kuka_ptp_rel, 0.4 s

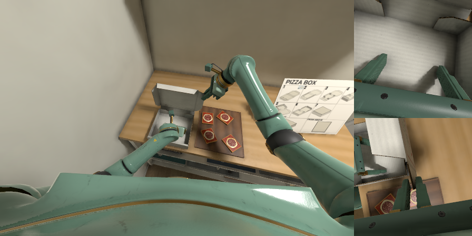R joints 43 18 -30 88 91 -115 -7, 521 -111 1075, 15 43 -89, 98 -18 8, 12. L joints 12 7 -46 93 12 -79 61, 432 27 898, 58 -11 -81, -19 -98 0, 95. Torso joints 488. Base. Camera 96 4 1512, 55 3 -83, 5 -100 0

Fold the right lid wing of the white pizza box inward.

R: PTP_REL {A1 0.04, A2 -0.16, A3 -0.01, A4 -0.35, A5 -0.19, A6 0.19, A7 -0.32}
R: GRIP(0.0)
L: GRIP(95.5)
